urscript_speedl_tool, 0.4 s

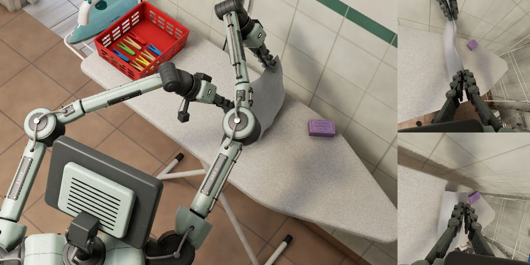R 307 1338 1102, 60 79 -15, 63 -58 -52, 4. L 183 1337 947, 72 68 13, 64 -57 -52, 3. Camera 2397, 6 84 54, 100 -7 0

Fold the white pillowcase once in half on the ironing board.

speedl(in_tool([-0.001, -0.067, -0.002, 0.02, 0.00, 0.01]), a=5) # right
rq_move(240) # right
speedl(in_tool([0.003, -0.065, -0.003, 0.00, 0.00, 0.00]), a=5) # left
rq_move(242) # left
